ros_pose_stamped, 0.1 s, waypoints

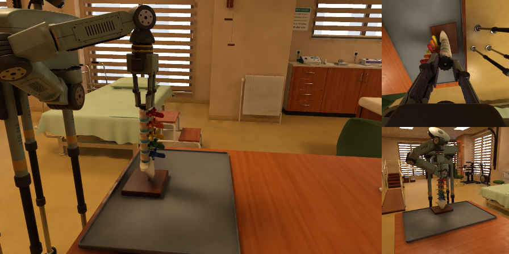R 592 -79 304, 0 0 -100, -100 -3 0, 28. Base. Camera 963 -841 501, -26 91 -32, 96 28 2
pose: {position: {x: 0.5915, y: -0.0790, z: 0.3044}, orientation: {x: 0.718, y: -0.696, z: -0.001, w: 0.000}}
gripper: {position: 0.0276}
base: {forward: 0.0000, left: 0.0000, turn_left: 0.000}

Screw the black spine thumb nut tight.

pose: {position: {x: 0.5910, y: -0.0802, z: 0.3037}, orientation: {x: 0.665, y: -0.746, z: 0.000, w: 0.001}}
gripper: {position: 0.0180}
base: {forward: -0.0001, left: -0.0006, turn_left: 0.000}
